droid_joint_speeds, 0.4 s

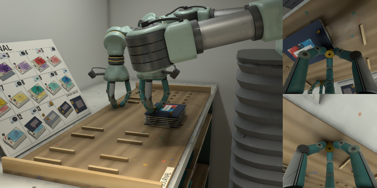R joints 86 7 -106 47 -108 90 -78, 638 -85 25, 0 0 -100, 1 -100 0, 20, tips 0 -19 146, 16 8 147, -14 9 146. L joints 75 22 -80 104 -144 121 132, 460 56 67, 0 0 -100, -6 100 0, 19, tips 0 18 147, 17 -8 146, -14 -9 146. Torso joints 337. Base. Camera 201 937 325, 31 -92 -23, -95 -32 0

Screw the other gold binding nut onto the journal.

[0.00, 0.00, 0.00, 0.00, 0.00, 0.00, 0.00, 0.96, 0.000, 0.000, 0.000, -0.001, 0.003, 0.002, 0.000, 0.000, 0.000, -0.01, 0.00, 0.00, 0.00, 0.00, -0.01, 0.00, 0.87, -0.003, 0.014, 0.005, 0.021, -0.013, 0.010, -0.014, -0.004, 0.005, 0.000, 0.000, 0.000, 0.000]
